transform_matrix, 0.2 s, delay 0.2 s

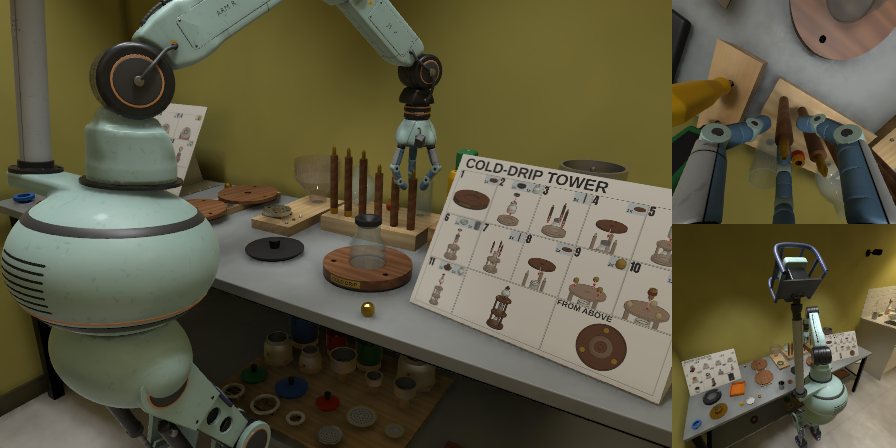R 507 -272 156, 0 0 -100, 0 100 0, 34, tips 0 -25 146, 21 13 146, -21 12 146. Base. Camera -582 -761 473, 79 51 -34, 54 -84 0
matrix: -1.000 0.000 0.000 0.507 0.000 1.000 0.004 -0.272 0.000 0.004 -1.000 0.156; gripper: 0.034; thumb: 0.000 -0.025 0.146; index: 0.021 0.013 0.146; middle: -0.021 0.012 0.146
base: 0.000 0.000 0.000

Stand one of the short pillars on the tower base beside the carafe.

matrix: -1.000 0.000 0.000 0.507 0.000 1.000 0.003 -0.272 0.000 0.003 -1.000 0.154; gripper: 0.028; thumb: 0.000 -0.019 0.147; index: 0.016 0.010 0.146; middle: -0.017 0.009 0.146
